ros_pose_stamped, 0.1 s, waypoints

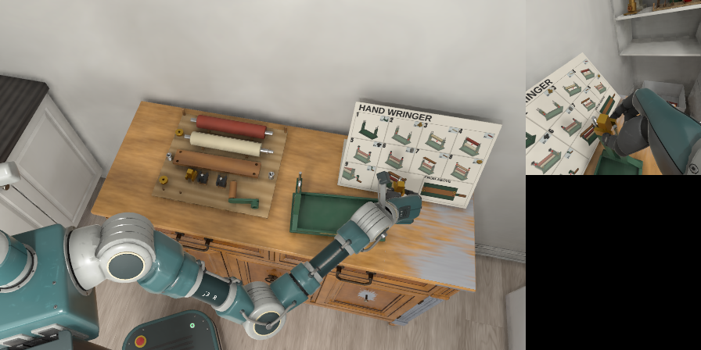R 128 -830 239, 66 -28 -69, -39 -92 0, 12, tips 16 27 124, 15 65 126, 6 45 63, -10 43 55, -22 42 51. Base. Camera -254 -348 1256, 47 -12 -88, -29 -96 -2
pose: {position: {x: 0.1284, y: -0.8297, z: 0.2395}, orientation: {x: 0.902, y: -0.184, z: 0.383, w: 0.078}}
gripper: {position: 0.0125}
thumb: {thumb_x: 0.0157, thumb_y: 0.0275, thumb_z: 0.1242}
index: {index_x: 0.0153, index_y: 0.0649, index_z: 0.1258}
middle: {middle_x: 0.0064, middle_y: 0.0450, middle_z: 0.0631}
ring: {ring_x: -0.0100, ring_y: 0.0425, ring_z: 0.0555}
little: {little_x: -0.0219, little_y: 0.0419, little_z: 0.0506}
base: {forward: 0.0000, left: 0.0000, turn_left: 0.000}

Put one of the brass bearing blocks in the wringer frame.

pose: {position: {x: 0.1289, y: -0.8293, z: 0.2246}, orientation: {x: 0.901, y: -0.184, z: 0.384, w: 0.079}}
gripper: {position: 0.0000}
thumb: {thumb_x: 0.0195, thumb_y: 0.0590, thumb_z: 0.1114}
index: {index_x: 0.0209, index_y: 0.0329, index_z: 0.1116}
middle: {middle_x: 0.0064, middle_y: 0.0451, middle_z: 0.0631}
ring: {ring_x: -0.0105, ring_y: 0.0421, ring_z: 0.0557}
little: {little_x: -0.0215, little_y: 0.0419, little_z: 0.0505}
base: {forward: -0.0001, left: -0.0005, turn_left: -0.001}
